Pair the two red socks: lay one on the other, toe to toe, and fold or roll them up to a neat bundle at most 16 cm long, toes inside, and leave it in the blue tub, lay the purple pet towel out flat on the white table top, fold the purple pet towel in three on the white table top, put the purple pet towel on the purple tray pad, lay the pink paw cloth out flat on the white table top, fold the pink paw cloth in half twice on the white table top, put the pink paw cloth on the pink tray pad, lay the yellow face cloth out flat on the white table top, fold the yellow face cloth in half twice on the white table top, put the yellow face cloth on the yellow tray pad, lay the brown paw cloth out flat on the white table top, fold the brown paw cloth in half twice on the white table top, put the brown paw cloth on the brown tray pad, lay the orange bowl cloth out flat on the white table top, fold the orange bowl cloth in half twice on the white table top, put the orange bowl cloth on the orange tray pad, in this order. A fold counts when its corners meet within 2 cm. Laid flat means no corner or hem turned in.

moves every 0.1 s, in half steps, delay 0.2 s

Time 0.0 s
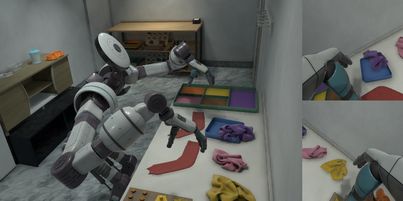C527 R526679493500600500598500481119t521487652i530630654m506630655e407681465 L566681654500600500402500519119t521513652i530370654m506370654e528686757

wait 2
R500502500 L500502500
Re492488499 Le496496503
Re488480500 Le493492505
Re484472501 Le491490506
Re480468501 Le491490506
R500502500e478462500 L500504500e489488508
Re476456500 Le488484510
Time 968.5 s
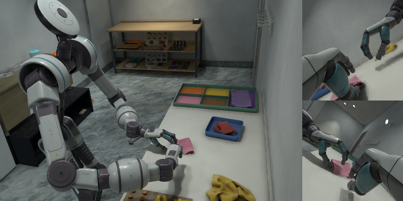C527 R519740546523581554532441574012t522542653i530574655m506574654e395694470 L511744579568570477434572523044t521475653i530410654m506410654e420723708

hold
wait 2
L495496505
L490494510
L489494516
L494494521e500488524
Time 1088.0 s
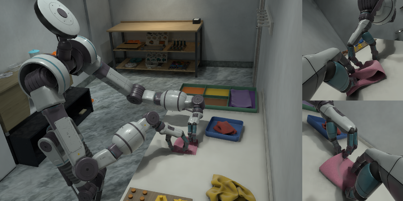C527 R523748582515599497597485481050t521523653i530593654m506593654e403723515 L546746598489588454520547586000t523448651i530428654m506430653e459706686

hold
R496498501498500488500t500501500
R490496502496500476500t500506500i500497500m500498500
R485496505495500470500t500502500i500499500m500499500
R483496505495500470500t500504500i500496500m500495500
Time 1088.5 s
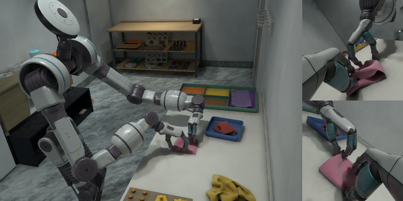C527 R523748582522597496595477481048t521524653i530592654m506593654e400724515 L546746598489588454520547586000t523448651i530428654m506430653e459706686

R483500505493500471500t500504500i500496500m500495500e456512491
R482502503493500471500t500506500i500494500m500494500
R483502505495500470500t500504500i500492500m500495500
R485502505495500472500t500504500i500496500m500495500
R489502504496500478500t500504500i500495500m500495500
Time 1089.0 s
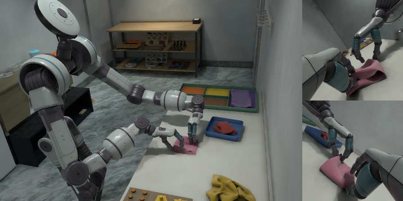C527 R520747583547588491586453483034t522531653i530585654m506586654e388727513 L546746598489588454520547586000t523448651i530428654m506430653e459706686

R494502503498498486500t500504500i500496500m500495500
R498502500i500498500m500499500
Rt501512497i500492498m500496499
R502502500501502506500t500501500i500499500m500499500
R504502499502502514500t500507498i500495499m500497499
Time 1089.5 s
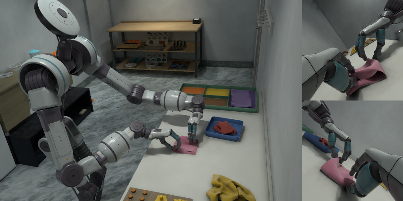C527 R518747584556582490581443484022t522537653i530579654m506580654e383728513 L546746598489588454520547586000t523448651i530428654m506430653e459706686

R506500499503500520500t499495501i500503501m500501500
R506500499504498524500t499497501e533488494
R508500499504500526500m500501501
R506502499504500526500
R506504499506500523500
